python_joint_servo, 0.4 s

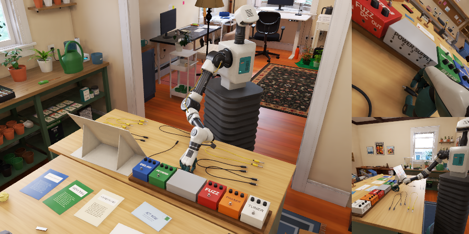R joints 5 37 79 5 -66 62, 419 -570 -3, -1 0 -100, 50 -87 0, 10, tips 17 29 106, 18 65 107, 6 43 74, -10 40 66, -21 39 60. Torso joints 430. Base. Camera 1550 -1187 1051, -79 37 -48, 43 90 0
arm.servo_j([0.079, 0.645, 1.387, 0.082, -1.149, 1.076])
arm.gripper.move(0.010)
arm.move_thumb(0.017, 0.029, 0.106)
arm.move_index(0.018, 0.065, 0.107)
arm.move_middle(0.006, 0.043, 0.074)
arm.move_ring(-0.010, 0.040, 0.066)
arm.move_little(-0.021, 0.039, 0.060)
torso.move(0.430)
base.move(0.000, 0.000, 0.000)

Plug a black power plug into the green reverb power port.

arm.gripper.move(0.002)
arm.move_thumb(0.017, 0.034, 0.106)
arm.move_index(0.018, 0.058, 0.108)
